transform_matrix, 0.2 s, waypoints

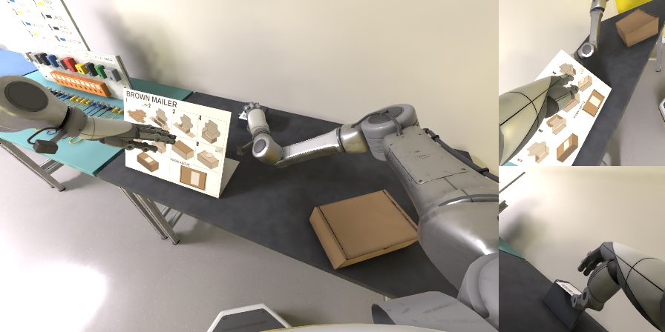R 819 -115 969, 81 3 -59, 58 2 81, 50, tips 13 18 134, 25 84 136, 6 83 136, -11 85 131. L 539 235 1063, 0 0 -100, -47 88 0, 39, tips 30 -104 101, 29 -155 105, 5 -165 110, -19 -156 105. Base. Camera 134 -11 1452, 66 -10 -75, -15 -99 0
right matrix: -0.033 0.585 0.810 0.819 0.999 0.021 0.026 -0.115 -0.002 0.811 -0.585 0.969; gripper: 0.050; thumb: 0.013 0.018 0.134; index: 0.025 0.084 0.136; middle: 0.006 0.083 0.136; ring: -0.011 0.085 0.131
left matrix: -0.880 -0.474 0.001 0.539 -0.474 0.880 0.001 0.235 -0.001 0.000 -1.000 1.063; gripper: 0.039; thumb: 0.030 -0.104 0.101; index: 0.029 -0.155 0.105; middle: 0.005 -0.165 0.110; ring: -0.019 -0.156 0.105
base: 0.000 0.000 0.000

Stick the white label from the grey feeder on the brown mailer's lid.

right matrix: -0.034 0.585 0.810 0.819 0.999 0.022 0.026 -0.115 -0.002 0.811 -0.585 0.969; gripper: 0.049; index: 0.025 0.083 0.135; ring: -0.011 0.084 0.131
left matrix: -0.881 -0.474 0.002 0.539 -0.474 0.881 0.002 0.234 -0.002 0.001 -1.000 1.063; ring: -0.019 -0.157 0.105
